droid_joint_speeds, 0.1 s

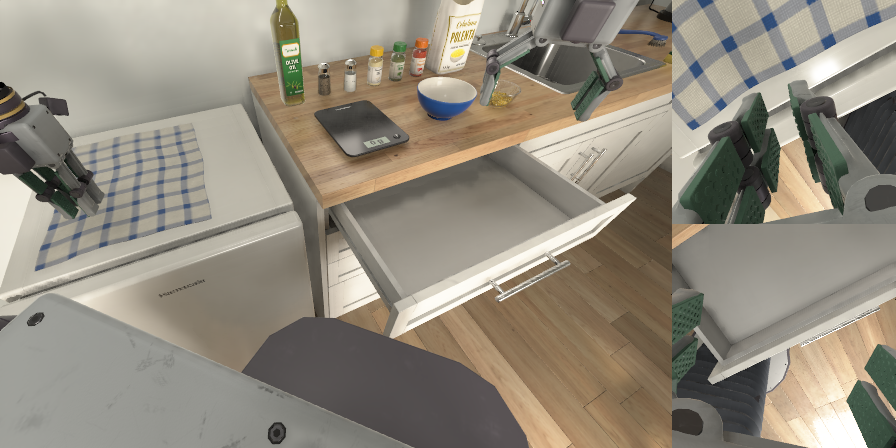R joints 99 28 -70 86 -83 115 -120, 567 -98 350, 0 0 -100, 0 -100 0, 112. L joints -64 59 90 130 95 -115 42, 269 541 219, 0 -1 -100, 52 -85 0, 20. Torso joints 230. Camera 97 29 552, 61 22 -76, 34 -94 0

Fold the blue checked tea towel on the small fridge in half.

[0.00, 0.00, 0.00, 0.00, 0.00, 0.00, 0.00, 0.00, -0.01, -0.43, -0.06, -0.21, -0.35, 0.04, -0.31, 0.82, 0.001]
